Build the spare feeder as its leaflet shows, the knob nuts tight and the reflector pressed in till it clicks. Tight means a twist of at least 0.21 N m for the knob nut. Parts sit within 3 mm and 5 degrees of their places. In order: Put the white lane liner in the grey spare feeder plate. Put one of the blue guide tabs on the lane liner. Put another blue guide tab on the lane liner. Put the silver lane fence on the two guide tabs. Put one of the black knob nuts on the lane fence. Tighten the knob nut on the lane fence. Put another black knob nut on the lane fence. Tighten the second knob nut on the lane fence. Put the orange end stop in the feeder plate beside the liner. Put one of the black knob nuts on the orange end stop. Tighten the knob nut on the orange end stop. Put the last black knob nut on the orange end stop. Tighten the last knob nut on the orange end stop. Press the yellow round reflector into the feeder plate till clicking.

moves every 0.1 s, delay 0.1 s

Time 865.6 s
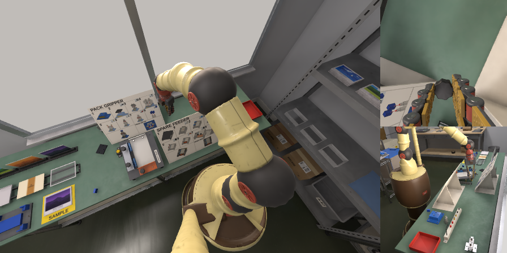C562 R461684377496600508579508439027e512555300

R463495478502481500500
R462494477502481499500
R462495478501480499500
R461496478501480499500
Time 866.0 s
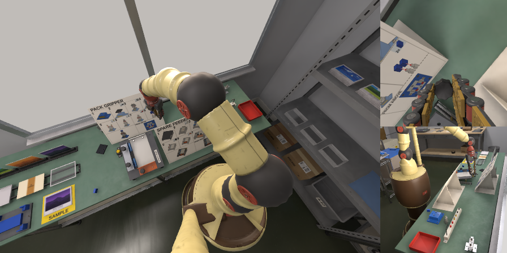C562 R444682368496599510593508464026e506555296

R461497479502481499500
R461497479502481499500
R463496477502481499500
R466496474502481499500
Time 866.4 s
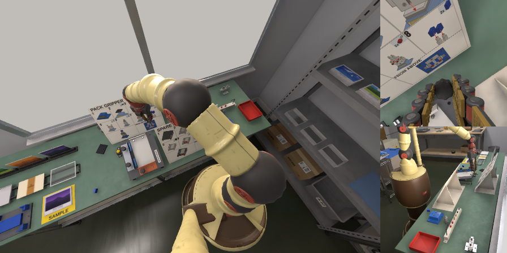C562 R428682360496599512599505491026e498557293

R471497469502481499500
R477498464502480499500
R486500461502480499500
R496500459502481499500
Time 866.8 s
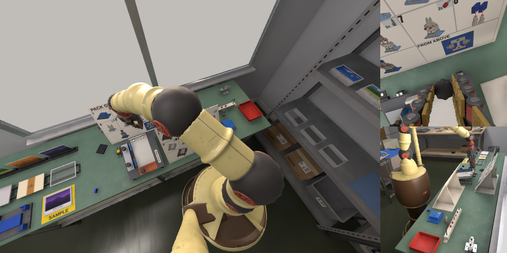C562 R418682346494599514598503520027e495556286

R507501457501481498500
R516501457501481498500
R520503459502481498500
R520503461502481497500
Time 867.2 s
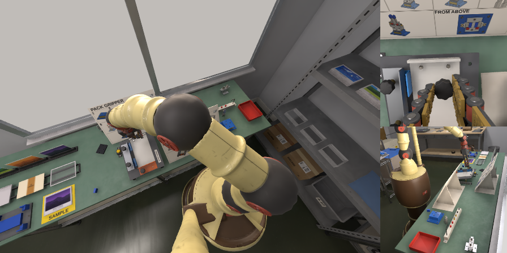C562 R422683328493599515589499546027e500551277

R520503461502481497500
R521502462502481497500
R523502461502481497500
R523501461501481497500
